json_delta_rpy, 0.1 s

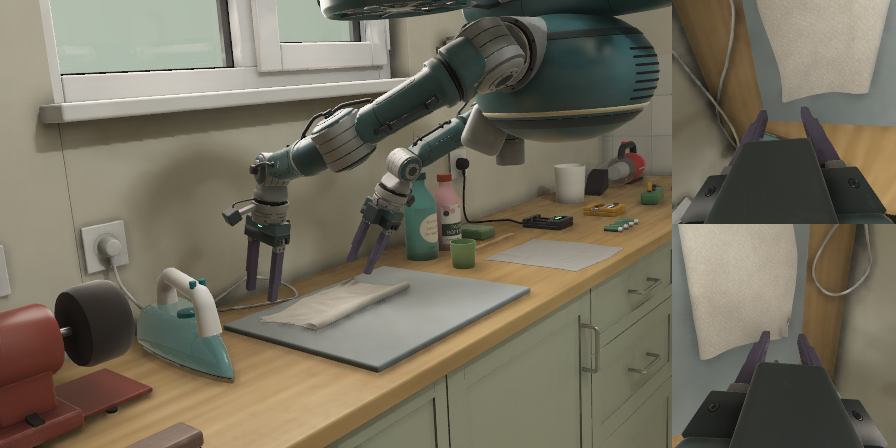R 444 34 63, 41 22 -89, 91 -5 41, 41. L 447 307 76, 22 5 -97, -98 -1 -22, 49. Camera -542 1127 433, 68 -71 -19, -73 -68 -8

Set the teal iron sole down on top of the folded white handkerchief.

{"right": {"position": {"x": -2.0, "y": -4.4, "z": 16.6}, "grip": 0.75}, "left": {"position": {"x": 0.9, "y": 6.6, "z": 15.1}, "rotation": {"roll": -2.1, "pitch": -1.4, "yaw": 5.1}, "grip": 0.77}}
